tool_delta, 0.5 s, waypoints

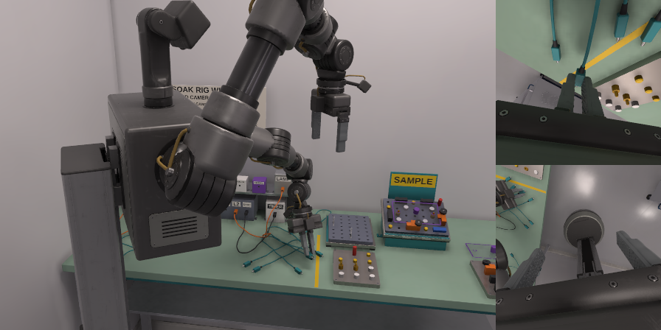R 197 325 1105, 0 100 0, 35 0 -94, 110. L 210 813 1411, 16 92 -37, 93 -1 37, 12. Base. Camera 883, 0 33 94, 100 0 0

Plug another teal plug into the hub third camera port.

R500500500 L488429436521500566488 B500500500
